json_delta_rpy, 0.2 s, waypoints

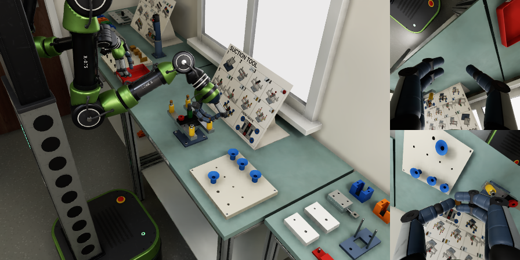R 384 -369 210, 10 -11 -99, -48 87 -15, 0, tips 0 -8 128, 12 8 130, -12 8 130. L 318 165 188, 26 -6 -96, 68 72 14, 42, tips 0 30 145, 12 -29 146, -12 -29 146. Base. Camera -213 -1152 970, 43 64 -63, 83 -56 -1

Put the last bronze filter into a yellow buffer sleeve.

{"right": {"position": {"x": -9.5, "y": 77.3, "z": -38.3}, "rotation": {"roll": 1.8, "pitch": 2.4, "yaw": 7.5}, "thumb": {"thumb_x": 0.0, "thumb_y": 3.3, "thumb_z": -2.1}, "index": {"index_x": 0.0, "index_y": -2.2, "index_z": -1.5}, "middle": {"middle_x": 0.0, "middle_y": -1.7, "middle_z": -1.6}}, "left": {"position": {"x": 0.2, "y": -0.3, "z": 0.0}, "thumb": {"thumb_x": 0.0, "thumb_y": -0.3, "thumb_z": 0.0}, "index": {"index_x": 0.0, "index_y": 0.5, "index_z": -0.1}, "middle": {"middle_x": 0.0, "middle_y": 0.6, "middle_z": -0.1}}}
